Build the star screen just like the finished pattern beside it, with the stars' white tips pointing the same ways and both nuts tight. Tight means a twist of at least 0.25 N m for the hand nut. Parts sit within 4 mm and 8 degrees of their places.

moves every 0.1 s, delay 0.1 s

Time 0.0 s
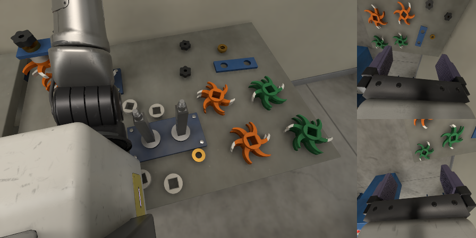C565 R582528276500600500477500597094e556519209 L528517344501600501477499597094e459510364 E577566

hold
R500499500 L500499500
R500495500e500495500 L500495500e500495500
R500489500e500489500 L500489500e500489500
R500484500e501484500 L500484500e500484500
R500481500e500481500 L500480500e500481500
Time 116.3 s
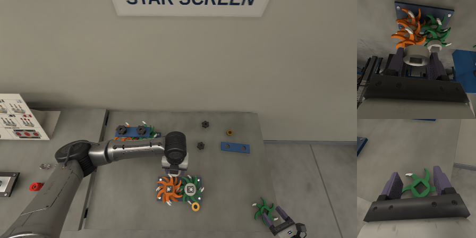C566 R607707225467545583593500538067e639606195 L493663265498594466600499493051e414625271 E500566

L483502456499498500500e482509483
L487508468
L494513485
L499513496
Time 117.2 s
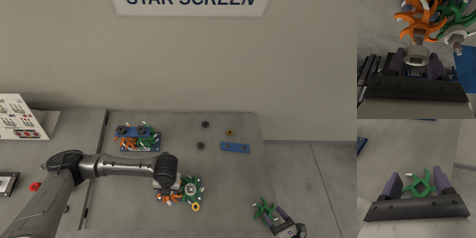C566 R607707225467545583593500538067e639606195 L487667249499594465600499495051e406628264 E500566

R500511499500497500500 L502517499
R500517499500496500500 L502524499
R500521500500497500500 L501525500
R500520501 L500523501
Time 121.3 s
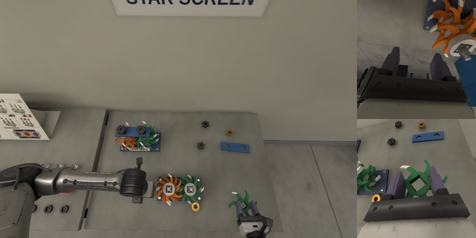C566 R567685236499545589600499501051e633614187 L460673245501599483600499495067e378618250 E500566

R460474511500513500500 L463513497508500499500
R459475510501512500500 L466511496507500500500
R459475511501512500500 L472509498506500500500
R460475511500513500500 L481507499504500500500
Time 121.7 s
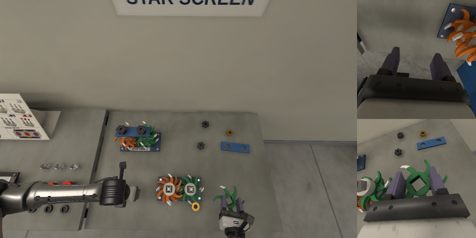C566 R549674241516545588598499482051e618629181 L443679244501600495600499495067e365610239 E500566

R459476511500513500500e442536494 L487504499503500500500
R458479511501513500500e437534498 L494501499
R457483512501513500500 L498500500
R458493512500512500500
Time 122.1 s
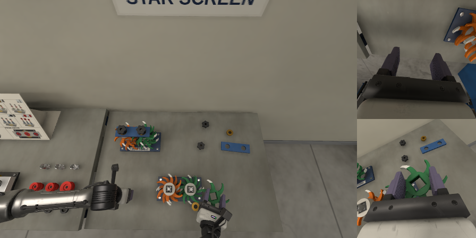C566 R531664246533545583593499463051e593644178 L437680243501600499600499494067e361606234 E500566

R461501511500510501500e437514498
R471504508500508501500e450506492
R481504504500505500500e467502495
R491502502
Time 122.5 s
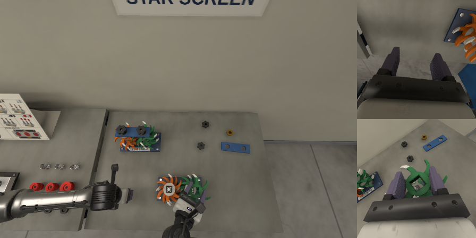C566 R514662250546546576586500448051e566651176 L437680243501600499600499494067e361606234 E500566

R498501501
hold
hold
R500511500
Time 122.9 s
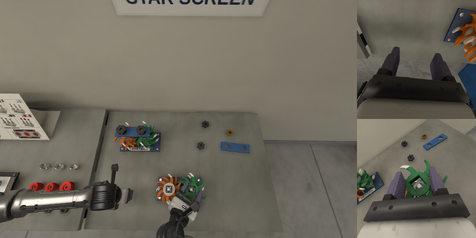C566 R512663251547545576585499447051e562651176 L437680243501600499600499494067e361606234 E500566

R500522500
R501526500
R501524500
R500520500
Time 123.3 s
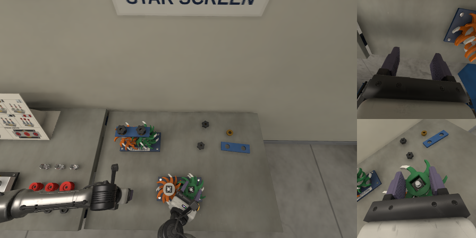C566 R512671251547545576585500447051e563651177 L437680243501600499600499494067e361606234 E500566

R500515500
R501509500
hold
hold
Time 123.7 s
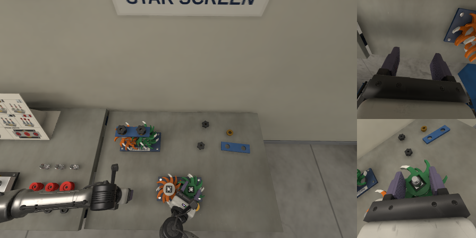C566 R512677251547545576585500447051e563651177 L437680243501600499600499494067e361606234 E500566

R500500500
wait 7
R500500500500500500516
hold
hold
hold
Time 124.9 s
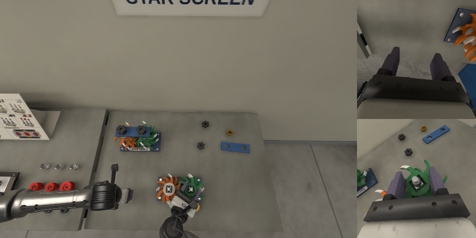C566 R512677251547545576585500447051e563652177 L437680243501600499600499494067e361606234 E500566

hold
hold
R499499498
R494495490
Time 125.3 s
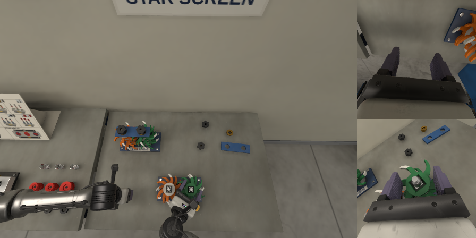C566 R512677251547545576585500447067e563652177 L437680243501600499600499494067e361606234 E500566

R490490481499499500500
R495484475497496500500
R506481476495493500500
R523484486493489499500
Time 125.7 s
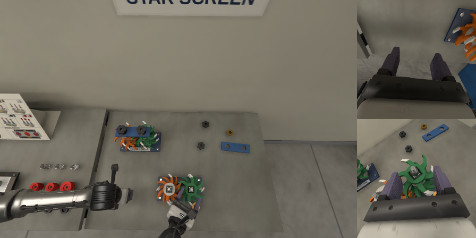C566 R510672242544548576587498451067e563650172 L437680243501600499600499494067e361606234 E500566

R535489496491487499500
R540495502490486499500e556488504
R539499504490486499500e558486510
R537504507491486499500
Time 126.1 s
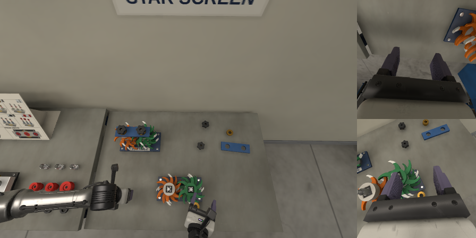C566 R525668240529558576595491470067e583645170 L437680243501600499600499494067e361606234 E500566

R535509508490486500500
R534515510490486500500
R533519512490486499500
R531524513490486499500
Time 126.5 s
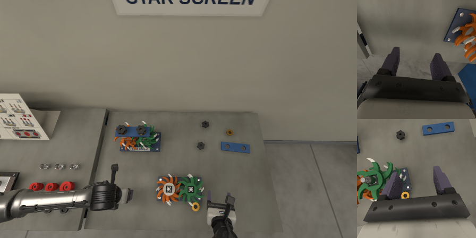C566 R540673244513569571599488493067e607636178 L437680243501600499600499494067e361606234 E500566

R530527514490486499500
R530527514490486499500
R531527514490486500500
R531527513490486500500
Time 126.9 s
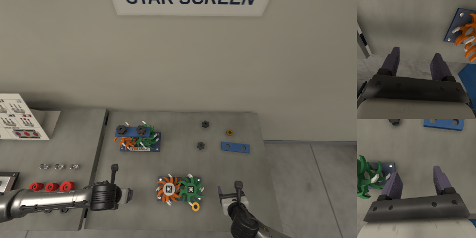C566 R556686251498580560597487519067e628622193 L437680243501600499600499494067e361606234 E500566

R531527513490486499500
R530526513490486499500
R530526513489486499500
R531526513489486499500
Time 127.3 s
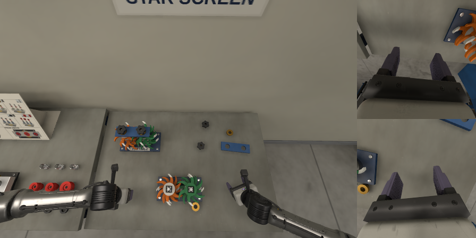C566 R568696256489587547592490539067e635614202 L437680243501600499600499494067e361606234 E500566

R531526513490486500500
R529525512490487500500
R526522511491489499500
R520516509494491499500
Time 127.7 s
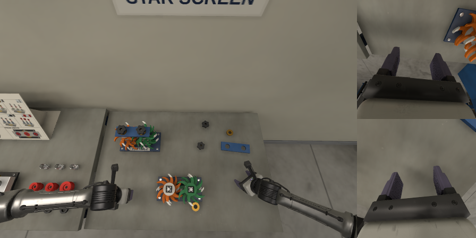C566 R581708262482594530582497558067e638609213 L437680243501600499600499494067e361606234 E500566

R513510505496494500500
R507505501
R502501500
hold
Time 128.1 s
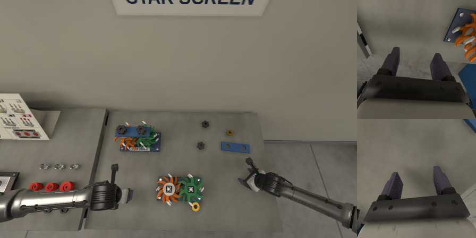C566 R586711264480595524577500564067e638607219 L437680243501600499600499494067e361606234 E500566

hold
B500499501
B500496507
B500491517
B499484528
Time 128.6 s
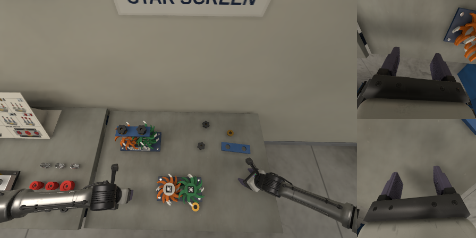C566 R586711264480595524577500564067e638607219 L437680243501600499600499495067e361606234 E500566

B499477539
B499471549
B497466557
B494462564
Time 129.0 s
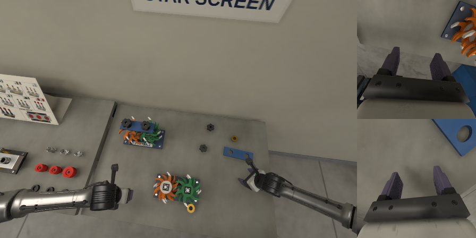C566 R587716265480595524576499565067e638612217 L439685242501600499600499496067e361610235 E500566

B492459570
B490457573
B487455576
B484456577
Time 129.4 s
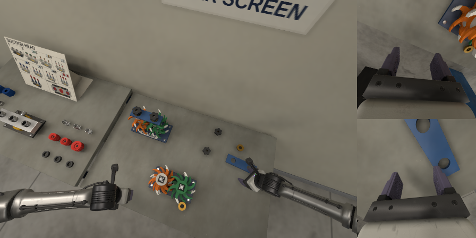C566 R589717262480595524576499565067e640613214 L441686239501600499600499496067e363612233 E500566

B482458576
B481461572
B479464568
B479469563
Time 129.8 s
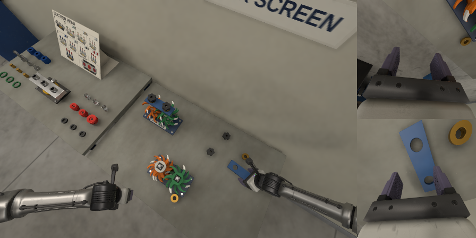C566 R588716263480595524576499565067e640612217 L440684239501600499600499497067e363610233 E500566

B481474555
B484479546
B487484536
B490490526
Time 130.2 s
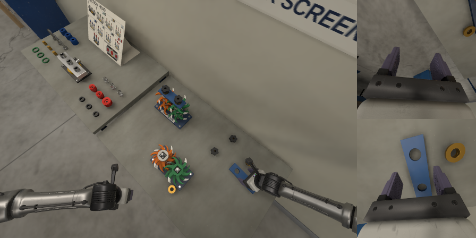C566 R587715262480595524576499565067e640611217 L439684240501600499600499496067e362610232 E500566

B494495515
hold
hold
hold
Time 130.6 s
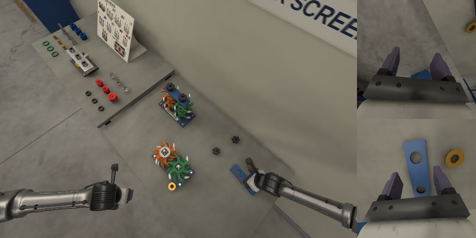C565 R589720263481595525578499563067e641616217 L440689245501600499600499493067e364614236 E500566

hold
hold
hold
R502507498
